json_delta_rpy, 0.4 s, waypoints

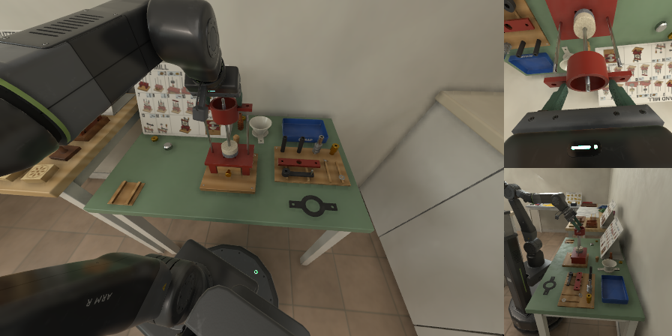R 149 -414 287, 26 -57 -78, 91 42 0, 79. Base. Head -61 50. Camera -133 -68 525, 31 -56 -77, -88 -48 0

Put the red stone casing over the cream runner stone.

{"arm": {"position": {"x": 0.0, "y": 1.4, "z": -7.3}, "grip": 0.63}, "base": {"forward": -0.1, "left": -0.2, "turn_left": 0.0}}
